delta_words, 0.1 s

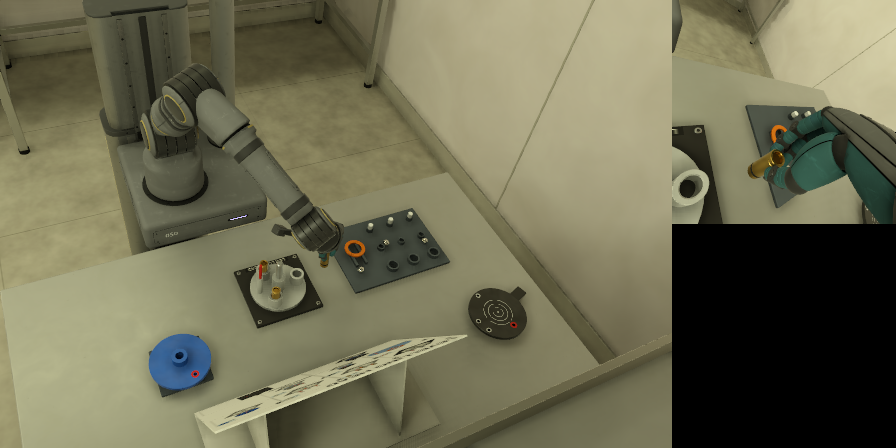R 98 989 787, 1 100 0, 50 0 87, 10, tips 12 28 104, 20 52 106, 5 48 105. Base. Camera 1085, 9 75 66, 99 -12 0

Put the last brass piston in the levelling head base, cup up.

R left 40 near 15 ccw 4 close 10t501507499i499494498m500499500 B500500500
